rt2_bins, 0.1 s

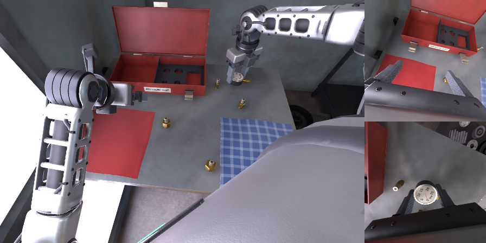R 429 -498 48, 0 -1 -100, -11 -99 1, 53. L 479 -88 136, 51 -40 -77, -61 -79 0, 110. Base. Head -33 55. Camera 100 -39 502, 48 -31 -82, -54 -84 0

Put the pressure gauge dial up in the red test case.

0 128 129 135 128 128 127 147 128 128 128 128 128 128 0 128 128 128 128 128
